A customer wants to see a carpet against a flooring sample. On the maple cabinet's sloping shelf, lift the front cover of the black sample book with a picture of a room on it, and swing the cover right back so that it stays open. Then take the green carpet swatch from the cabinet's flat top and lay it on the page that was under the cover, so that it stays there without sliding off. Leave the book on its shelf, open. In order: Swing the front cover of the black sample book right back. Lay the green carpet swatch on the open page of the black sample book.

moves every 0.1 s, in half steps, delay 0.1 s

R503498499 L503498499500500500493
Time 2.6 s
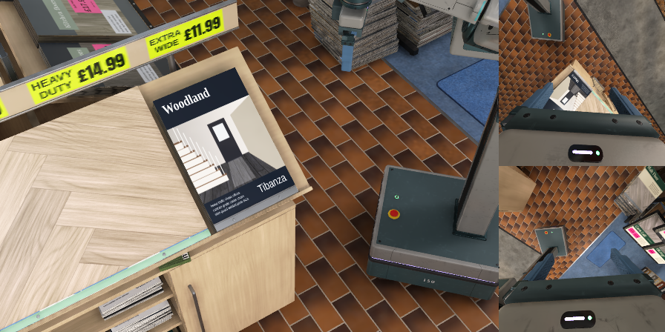C551 R612743760500600500526500597110e696721763 L537723506500600500474500404110e621686477

L497518492497510503500
L486550480491524507486
L473582470482540512500
L462602466479550515491
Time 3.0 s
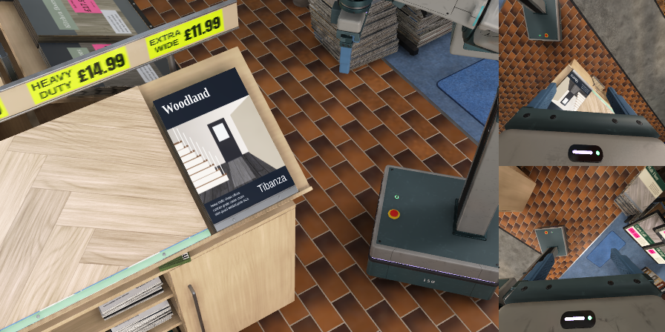C551 R612744761500600500526500597110e696721763 L536727505498600497467497406096e620689475

L455610467475556516500
L449616472473558515492
L442618478470558516500
L438620482468558516493
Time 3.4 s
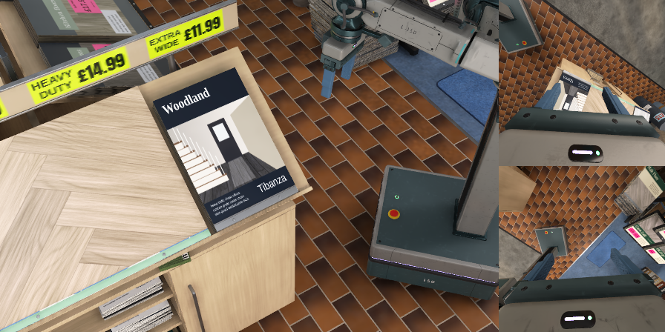C551 R612743760500600500526500597110e696721763 L528746499487598486441481421081e614705466

L435622485466558515500
L432624488465556512493
L429624490463556512500
L430624492464552510500e451662494
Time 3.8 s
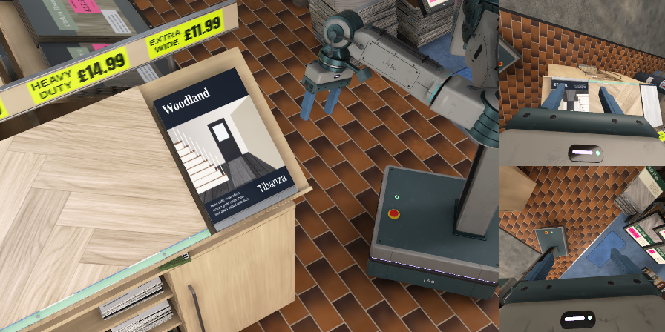C551 R612743760500600500526500597110e696721763 L517766497473593475422464449067e605729459

Re500500500 L436618494466550510493e458658503
L446610494469544509500e480574503
Re501494496 L453602493469542507500e497494501
L458596492467542509493e498418506
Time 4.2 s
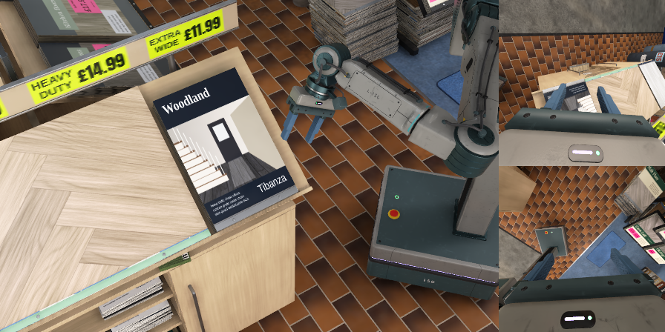C551 R611744760500600500526500597110e696721763 L506785496461586467414453479060e598752459

L458594499464544510500e479376515
L460596510462546509492e452354535
Re500500500 L465600525460550508500e419354561
L474602544458552507493
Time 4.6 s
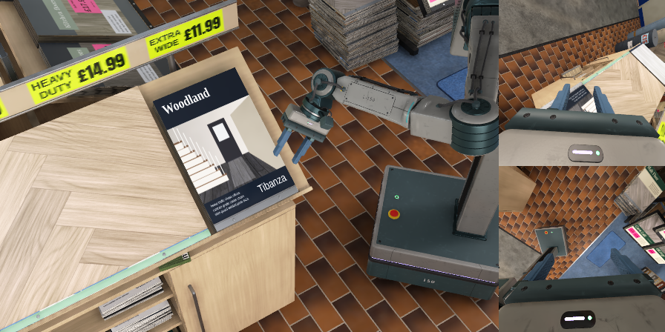C551 R612743760500600500526500597110e696721763 L499801495448576461416447510045e596736460

L491606567457554505500
L511606588458554503493
L530604606458554503500
L542598617458554503500
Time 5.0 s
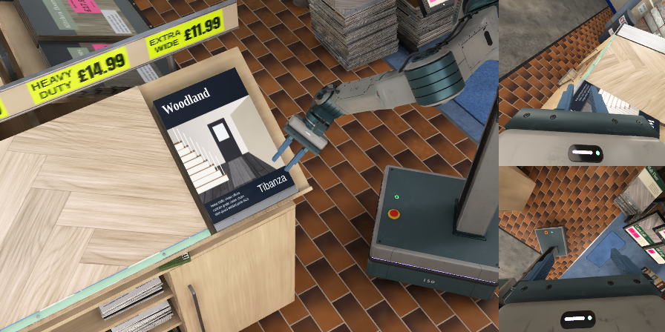C551 R612743760500600500526500597110e696721763 L497817505434564461425452546031e576717476

L553592623456552502500
L555584624456548502500
L545564599465538501500
L530538561478524500500
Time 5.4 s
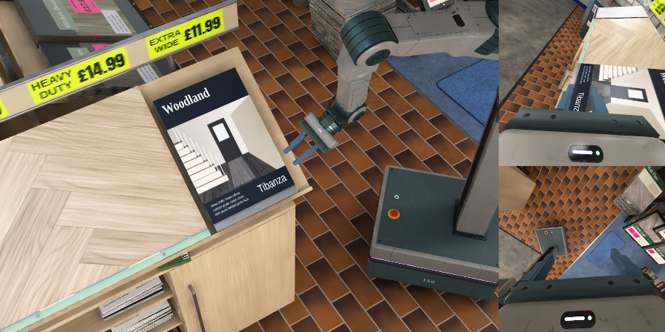C551 R612743760500600500526500597110e696721763 L505832524423554466443466575031e546716508

L514514525
hold
hold
hold
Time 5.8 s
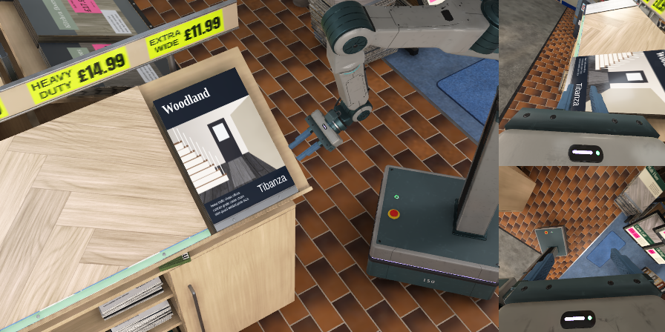C551 R612744761500600500526500597110e696721764 L507836530421552468449471581031e537721522

hold
hold
hold
hold
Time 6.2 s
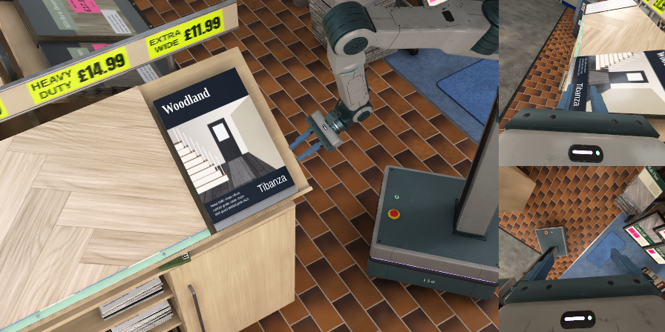C551 R612744761500600500526500597110e696721763 L507836530421552469449471581031e537721523

L503496497
hold
hold
hold
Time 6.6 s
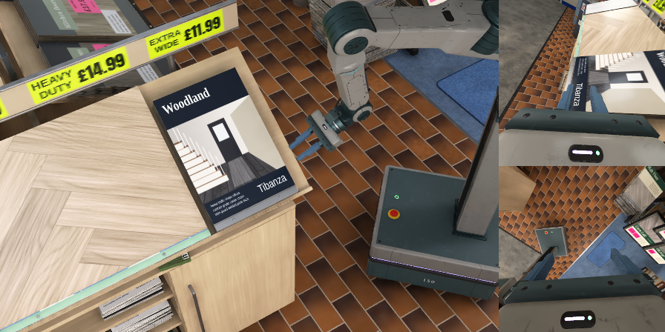C551 R612743760500600500526500597110e696721764 L507835530421552469449471581031e538721522

hold
hold
hold
L501498496
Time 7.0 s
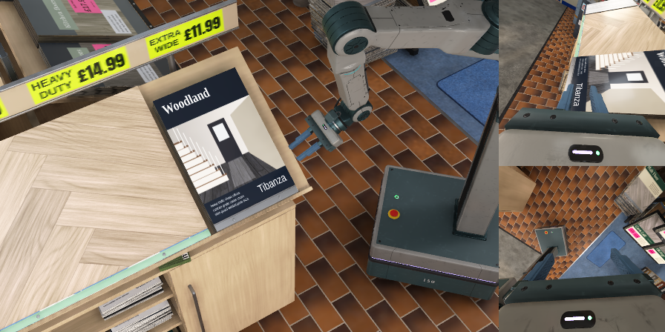C551 R612744761500600500526500597110e696721764 L507835530421552468449471581031e538721522

L501498492499500497500
L500498489
L499498485498502495500
L498500482498504495500
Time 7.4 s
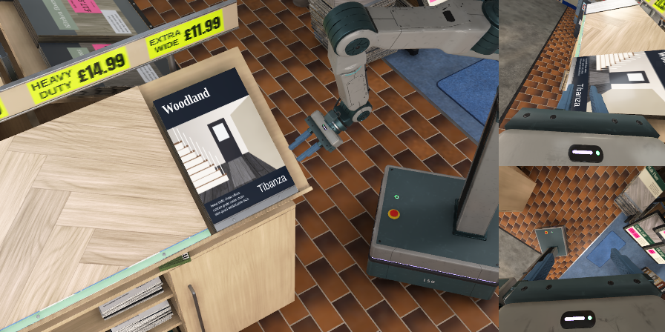C551 R612744761500600500526500597110e696721764 L507835529421553468449472581031e538721521

L497500480498504493500
L496500477497506492500
L497500475497506490500
L497500473495508490500
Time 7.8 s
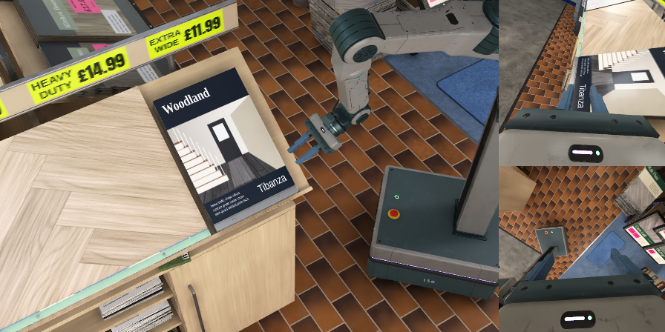C551 R612744760500600500526500597110e696721764 L506836526423555469450476583031e541720515

L498500471495510490500
L498500471495512490500
L496500471495514490500
L496502471498516489500
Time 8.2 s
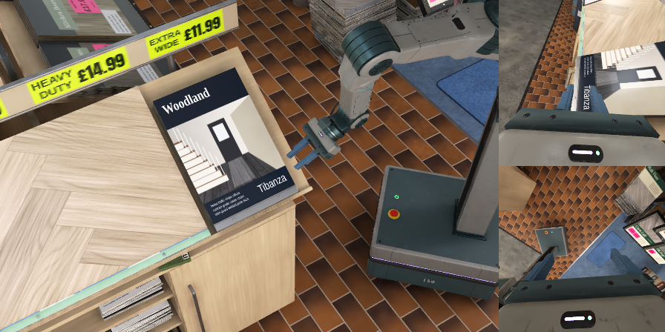C551 R612744760500600500526500597110e696721764 L506836522424559472453481586031e547720503

L498504471498518489500
L500504472497520490500
L500504477497522492500
L502504479497526492500
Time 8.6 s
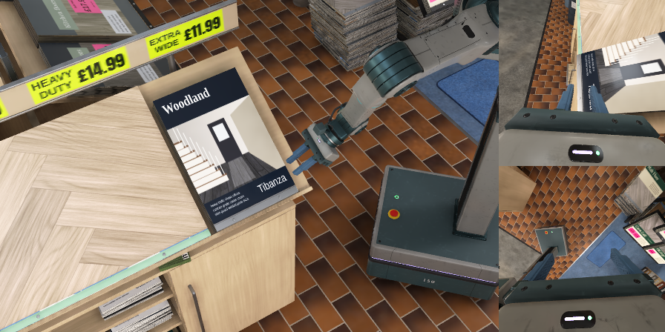C551 R612743760500600500526500597110e696721764 L505837517426563478461485591031e557722489

L502506484496528494500
L501506487497532497500
L501506492496534499500
L502506494497536503500
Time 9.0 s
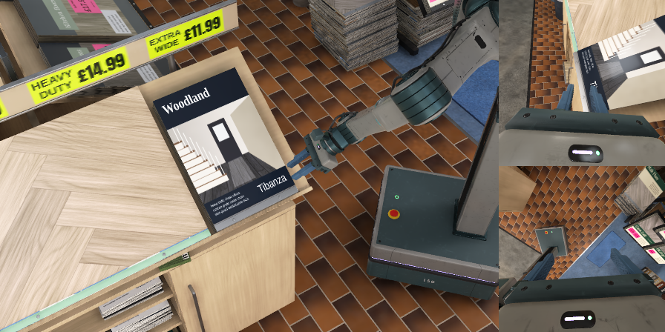C551 R612743760500600500526500597110e696721764 L505838515425566489475488596031e571729475

L503504499495534507500
L501504498495532513500
L499502497492530516500e608608449
L497502497490526520500e614622456
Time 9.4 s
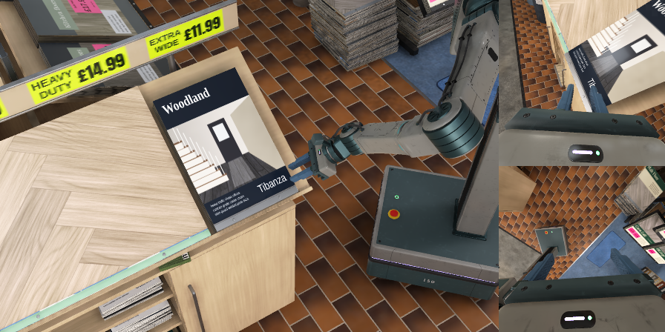C551 R612743760500600500526500597110e696721763 L505839514422563501494490599031e587741463

L497502497489522524500e614634467
L497504497488518525500
L498506495485512527500
L498508495483506528500
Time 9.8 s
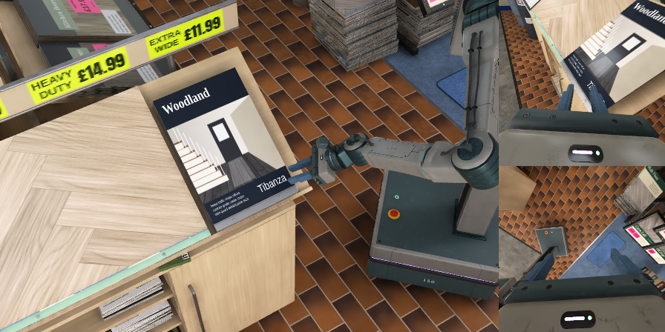C551 R612743760500600500526500597110e696721763 L504840514416553508507497600031e604761457

L497510492481500527500
L496512494481496527500
L497514497480492524500
L499518504481490522500
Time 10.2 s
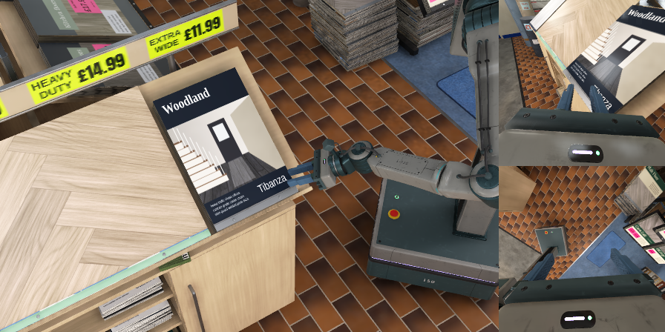C551 R612743760500600500526500597110e696720763 L503842513410542504508507599031e619784459

L500520511481488521500
L499522519480488518500
L498522527481486516500
L499520536482486514500
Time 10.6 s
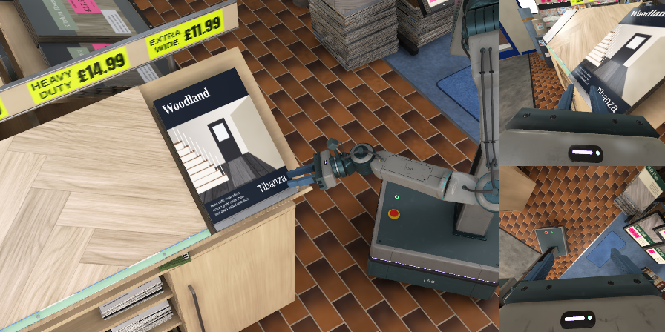C551 R612743760500600500526500597110e696720763 L502846515405530493499520598031e629807470

L499520542483486511500
L497520546482488508500
L495518552483488506500
L495516558483488504500
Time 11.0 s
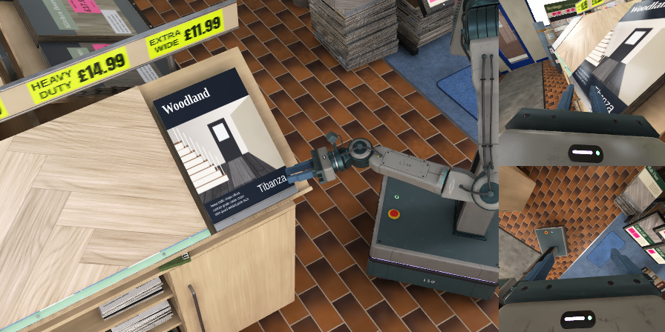C551 R612744760500600500526500597110e696720763 L502849521404523483491530595031e635828488

L495514562486488503500
L494510566487488501500
L493506568487490499500
L492504570488490498500
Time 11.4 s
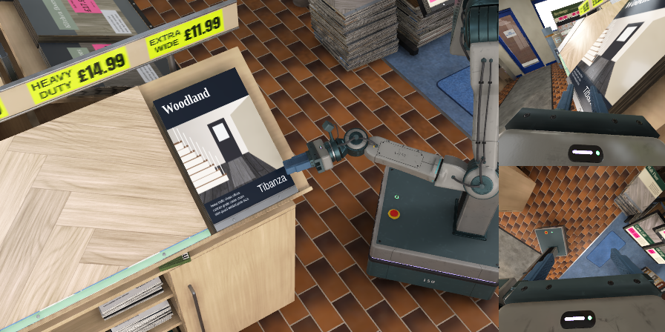C551 R612744760500600500526500597110e696720763 L500852531405520475484537591031e636842509

L492502570488492498500
L493498568489492496500
L494496566491494496500
L494494564491494495500
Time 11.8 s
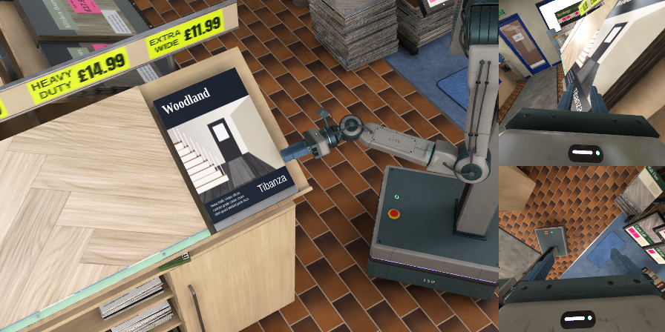C551 R612744761500600500526500597110e696720763 L499852543407520469480544588031e635850529

L493492562493496495500
L494490560493496495500
L494488555495498496500
L496488550495498496500
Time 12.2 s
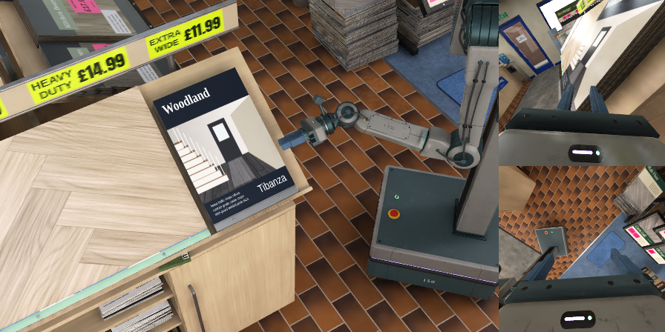C551 R612744761500600500526500597110e696720763 L498851553409521465479548585031e634853545

L496488543495498496500
L496488537
L497490531497498497500
L497492525
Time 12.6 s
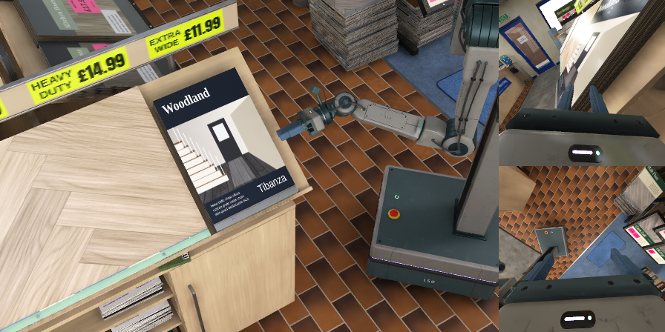C551 R612744761500600500526500597110e696720763 L497850560409522464479551584031e633854557

L499492519498500499500
L499494513498500499500
hold
hold
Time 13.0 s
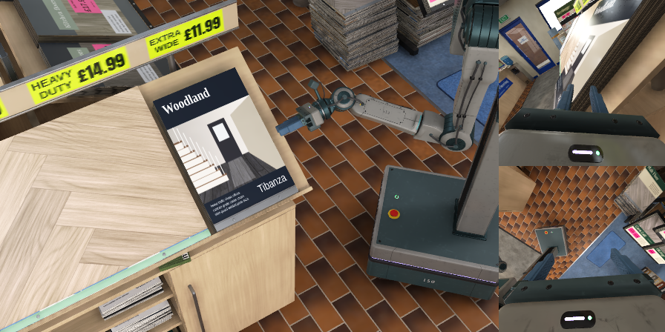C551 R612744761500600500526500597110e696720763 L496849564410522463479552583031e632853562

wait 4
L503500497
hold
hold
L501498496
hold
hold
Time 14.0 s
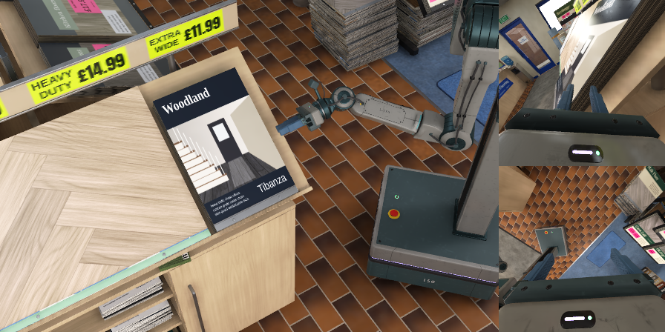C551 R612744761500600500526500597110e696720763 L497849564410522463479552583031e632853562

hold
L497500497
L493502495
L489504496
L487504495
L486504497
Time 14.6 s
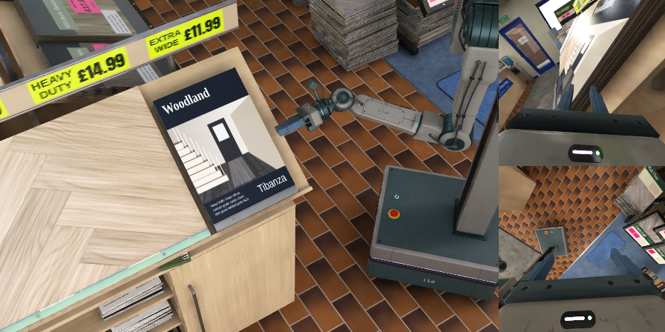C551 R612744761500600500526500597110e696720763 L496849564410522463479552583031e631853562

L489504496
L489506496
L489506496
L487506495
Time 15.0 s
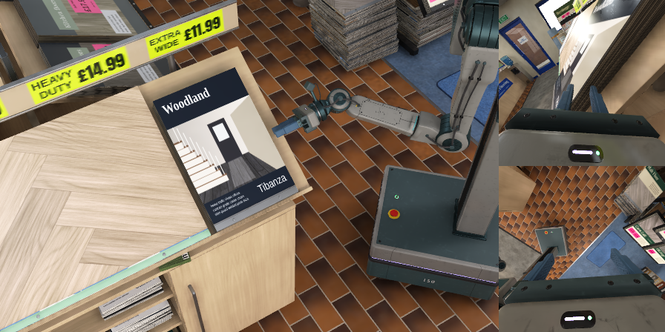C551 R612744761500600500526500597110e696720763 L493850564410522463479552583031e629853561

L487504495
L487504495
L489502496
L491500495
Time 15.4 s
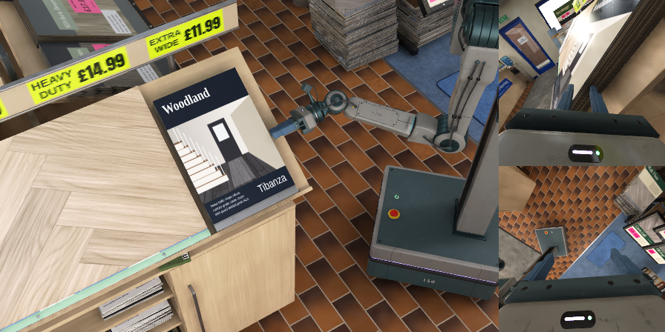C551 R612744761500600500526500597110e696720763 L491851563410522463479552583031e627853560

L492498493
L492498493
L490498492
L501498498
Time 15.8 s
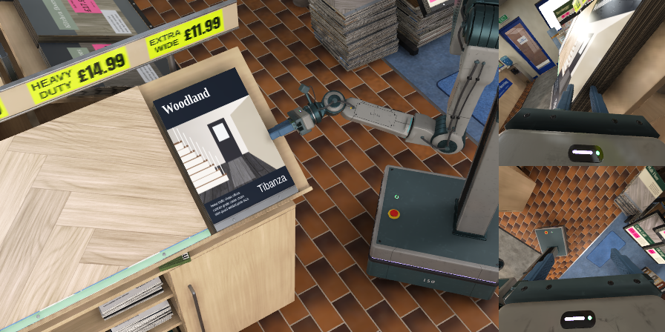C551 R612744761500600500526500597110e696720763 L490852563410522463479552583031e625853560

hold
hold
hold
L501500496
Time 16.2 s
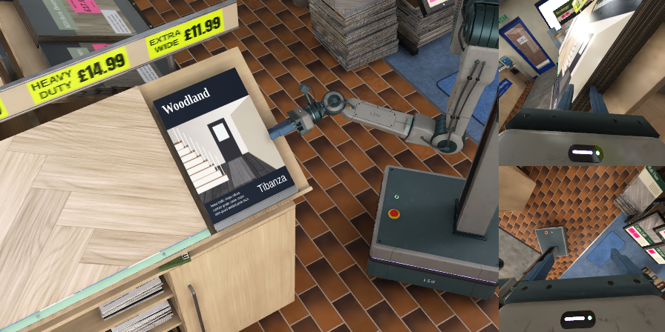C551 R612744761500600500526500597110e697720763 L489851563410522463479552583030e625853560

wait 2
L500498496
L498496493
L499494491
L499490491
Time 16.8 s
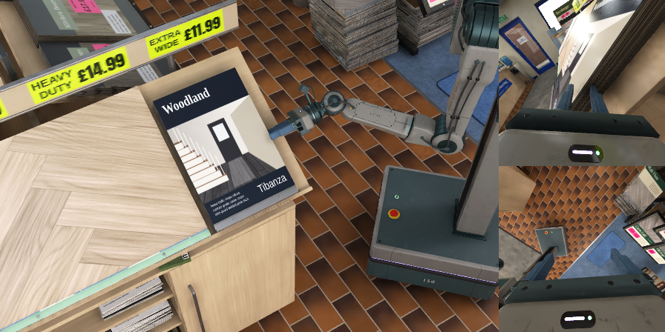C551 R612744761500600500526500597110e696720763 L489852563410522463479552583031e625853559

L500486489
L501482487
L501480486499502502500
L501476486499506504500
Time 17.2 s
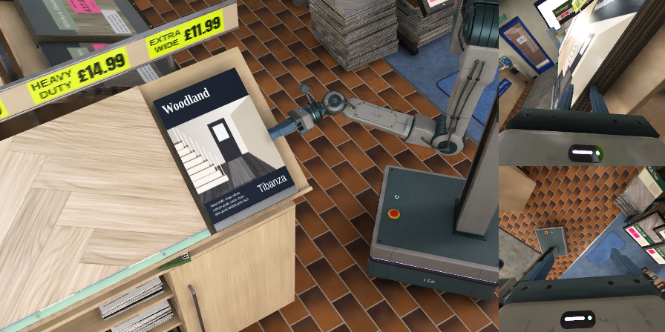C551 R612744761500600500526500597110e697720763 L490850562410523463480552583032e625854559

L500474483497512507500
L504474480496518511500
L505470476492524514500
L508466473492528516500
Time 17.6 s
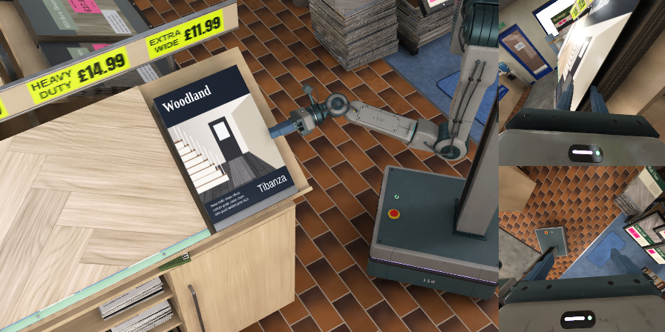C551 R612744761500600500526500597110e696720763 L490846560407519470484553583031e626853553

L510462469492530516500
L513460466492532516500
L513462466492528516500
L513464466493524512500
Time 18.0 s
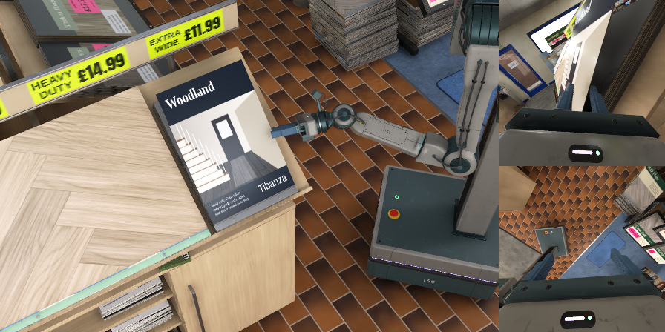C551 R612744761500600500526500597110e696721763 L491841555402509485493556582031e630852537

L510472474495516509500
hold
hold
hold
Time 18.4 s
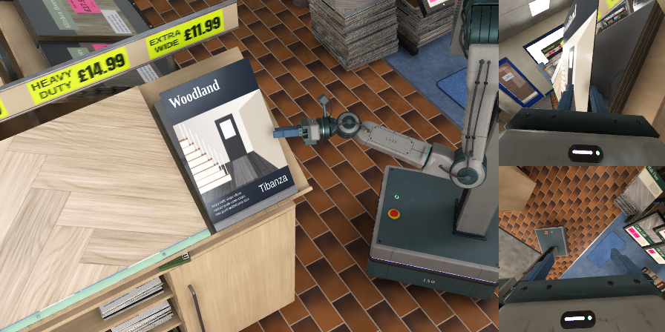C551 R612744760500600500526500597110e696721763 L493837552400504494498558581031e631848523

hold
hold
L504484480508488514500
L506468464513478527500
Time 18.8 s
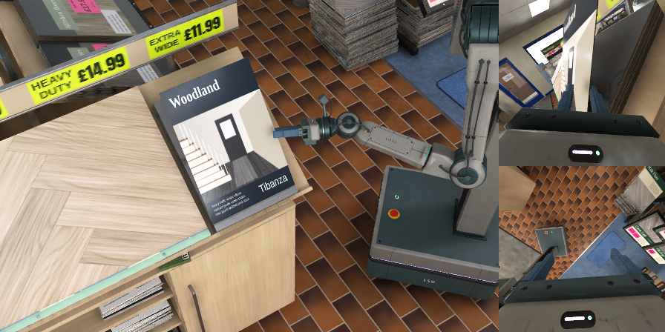C551 R612744761500600500526500597110e696721763 L493837552400504494498559581031e631848523

L506458451520468538500
L508452445524462544500
L513454439527460547500
L520456433528462543500
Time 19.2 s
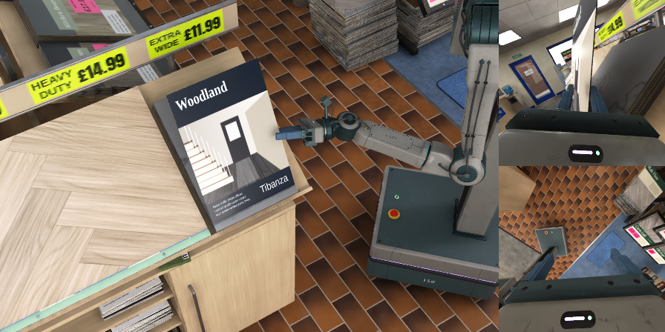C551 R612744761500600500526500597110e696720763 L494831545404487476473547584031e631849527

L529462425528466539500
L536470419527472530500
L544482414526478521500
L550492410524484516500
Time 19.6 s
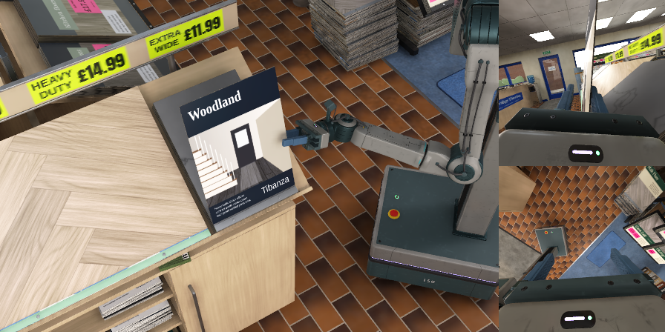C551 R612744761500600500526500597110e696720763 L498825533414474457450526583031e630850528

L552502411528488515500
L552510411532492517500
L551520413536494518500
L548528414538494519500
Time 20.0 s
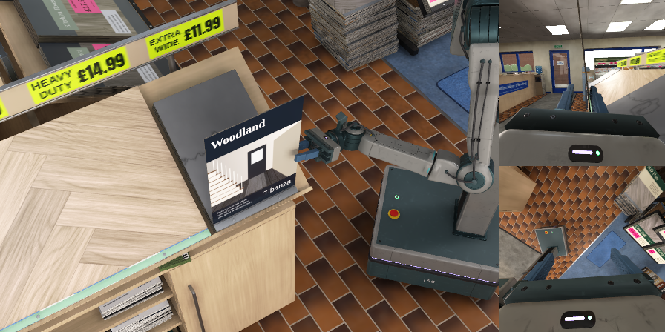C551 R612744760500600500526500597110e696721763 L506826519419474447444508582031e634846517

L550536416540494520500
L546542419540494520503
L545550423540496520500
L543556427538496519507
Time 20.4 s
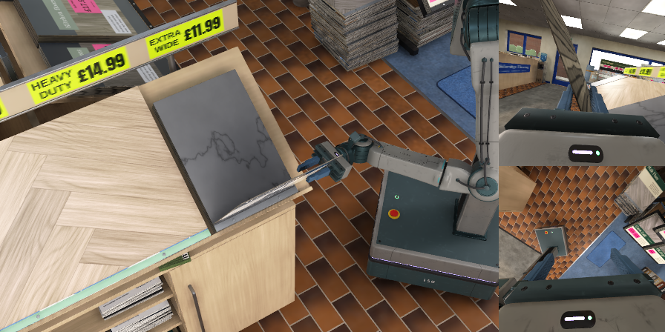C551 R612744760500600500526500597110e696721763 L513832506423478440442484580031e638840505

L539564432538496519500
L537570437538496519510
L534576445540496520500
L530582450540496518503
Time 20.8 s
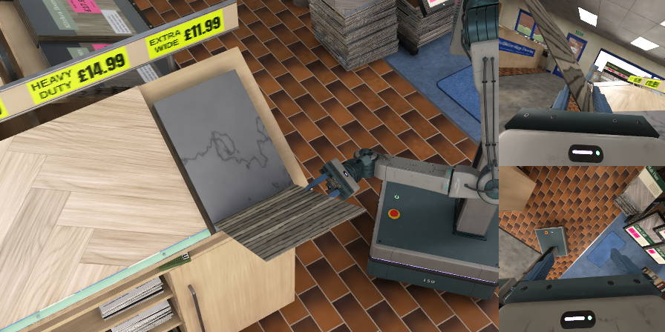C551 R612744760500600500526500597110e696720763 L519842495426483435444462573041e642835499

L527586457540498518500
L523588462538498517500
L520584471537498516500
L515576478533498515500
